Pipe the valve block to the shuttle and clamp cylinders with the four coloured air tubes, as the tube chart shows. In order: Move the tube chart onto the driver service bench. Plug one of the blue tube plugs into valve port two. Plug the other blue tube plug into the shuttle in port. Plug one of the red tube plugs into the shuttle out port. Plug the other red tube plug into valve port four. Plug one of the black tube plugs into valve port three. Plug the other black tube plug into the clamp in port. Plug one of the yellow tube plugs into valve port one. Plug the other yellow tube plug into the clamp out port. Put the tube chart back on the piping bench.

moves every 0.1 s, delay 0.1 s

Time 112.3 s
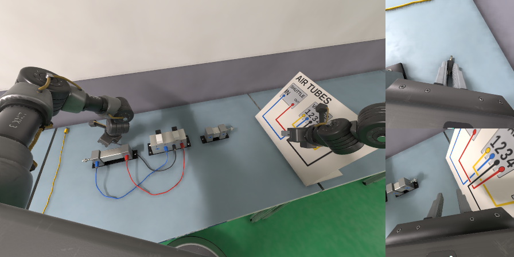C549 R599624352496575566600500506032e648542275 L394663372439576521532500595014e406562337 E512550

L508464496499506497500
L514461490497510496500
L525458483495516494500
L535456478493521492500e478462488
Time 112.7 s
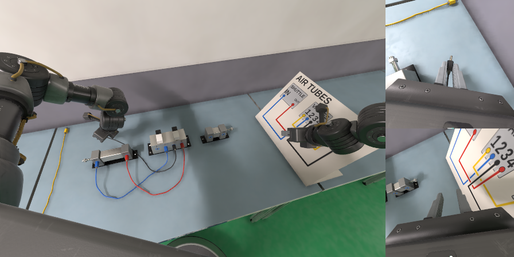C549 R599624352496575566600500506032e648542275 L400648369446580526545501589014e398550334 E512550

L542455474492525491500e479461486
L545456474492526491500e485459487
L550460474493526491500e497458491
L555463476494525493500e507461497
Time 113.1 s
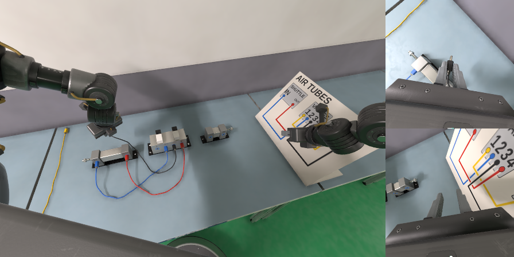C549 R599624352496575566600500506032e649542275 L418630359467588533573501568014e393534329 E512550

L559470478496523495500e521472505
L564475481498522497500e536475513
L567483484499520499500e556471518
L568487486501519500500e568473518
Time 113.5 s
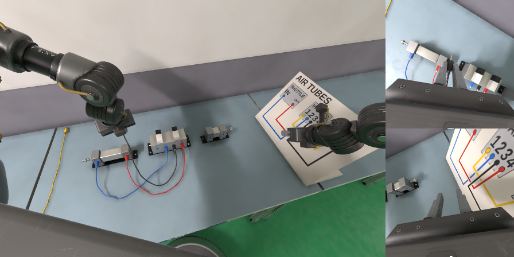C549 R599624352496575566600500506032e649542275 L442620351483591538590499543014e407522333 E512550

L568490487502518500500e571480514
L569490487502517500500
L569490487502517500500e574481502
L568491488502518500500e572480495
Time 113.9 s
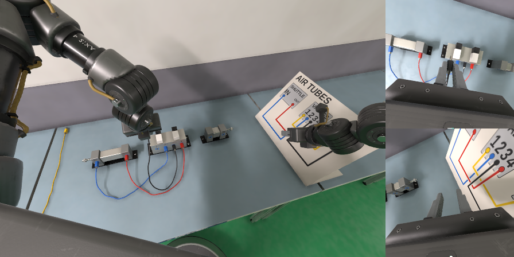C549 R599624352496575566600500506032e648542275 L469616346492589544598499520014e435514337 E512550

L569493491503518500500
L570496493503517500500
L570499497504516500500
L569502501504515499500e548508492
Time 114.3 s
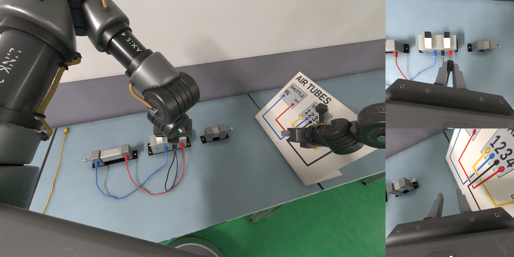C549 R599624352496575566600500506032e648542275 L497614343502587549600500497014e460512335 E512550

L569505505505515498500e543512493
L569508507505515498500e538517494
L568509510506515498500e533525497
L569511511506514498500
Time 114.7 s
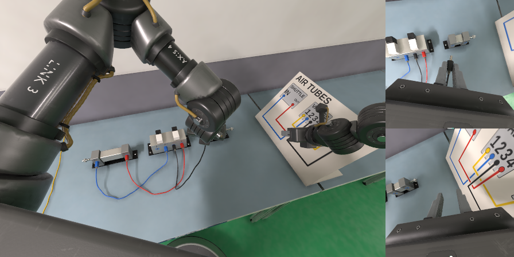C549 R599624352496575566600500506032e648542275 L524617345513584552597499476014e476518332 E512550

L568511512506514497500
L567511512506513497500
L565515514506510498500e527538495
L557521517506504498500e527550495
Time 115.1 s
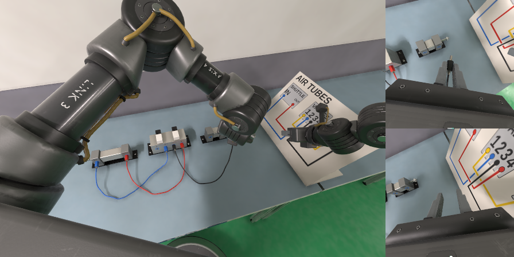C549 R599624352496575566600500506032e648542275 L552622350524580555592500460014e489530330 E512550

L527532520505490498500e525555494
L496540522503476499500e524549489
L473541519502469500500
L466537516501469500500
